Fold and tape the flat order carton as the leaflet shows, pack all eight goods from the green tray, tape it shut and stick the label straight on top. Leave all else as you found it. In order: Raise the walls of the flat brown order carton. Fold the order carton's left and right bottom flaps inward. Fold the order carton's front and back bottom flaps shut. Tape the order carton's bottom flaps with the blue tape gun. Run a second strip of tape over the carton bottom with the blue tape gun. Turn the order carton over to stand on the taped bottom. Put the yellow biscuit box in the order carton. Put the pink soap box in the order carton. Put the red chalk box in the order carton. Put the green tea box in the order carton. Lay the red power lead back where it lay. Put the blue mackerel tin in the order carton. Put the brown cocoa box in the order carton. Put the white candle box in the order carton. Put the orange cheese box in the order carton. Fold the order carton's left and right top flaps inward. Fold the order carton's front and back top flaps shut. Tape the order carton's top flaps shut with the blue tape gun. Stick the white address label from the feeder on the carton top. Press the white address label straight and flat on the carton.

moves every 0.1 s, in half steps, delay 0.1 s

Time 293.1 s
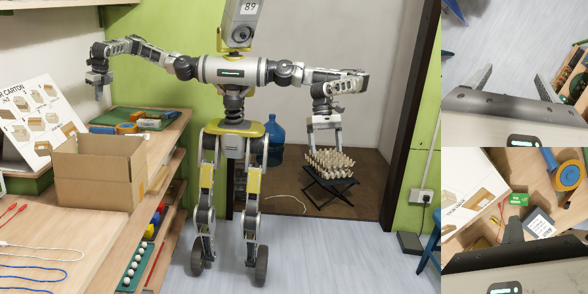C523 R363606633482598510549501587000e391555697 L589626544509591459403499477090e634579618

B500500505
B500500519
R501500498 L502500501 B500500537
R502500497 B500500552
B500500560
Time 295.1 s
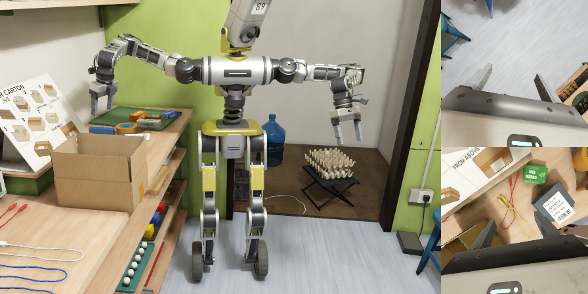C523 R374612608478597512547500588092e391550673 L618626569519591463412499452090e642579653

R481546572504534505500
R480552567504530505500
R480558560502524504500
R481560554502518504500
R483560546501510503500e504506514
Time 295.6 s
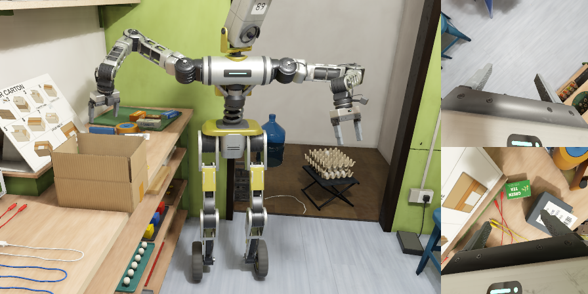C523 R369625624478596520567500574104e394547679 L618626569519591463412499452090e642579653

R484560539502504501500
R485558530500502500500
R487556523
R489544515
R492532509
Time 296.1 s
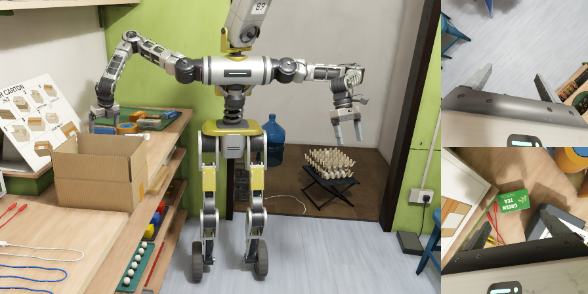C523 R365641633478595521570500571104e394549680 L618626569519591463412499452090e642578653

R498518503
hold
hold
hold
R499502502500500500497
R499506502
